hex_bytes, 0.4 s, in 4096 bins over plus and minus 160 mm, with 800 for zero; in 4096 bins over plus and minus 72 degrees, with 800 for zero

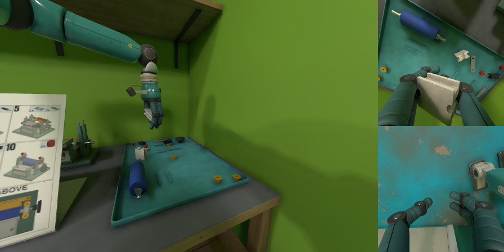R 99 701 -466, 0 100 0, -41 0 91, 33, tips 0 -26 146, 12 24 147, -12 24 147. L -137 85 468, 1 100 1, -74 0 67, 0, tips 0 -17 128, 12 -10 147, -12 -9 147. Base. Head 46 11. Camera 1047, 0 19 98, 100 0 0

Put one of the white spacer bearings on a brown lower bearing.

800800800800800800BC98008008008008008008008008006675D38E48028058E4FEF800800800800800800800800800800800800800800
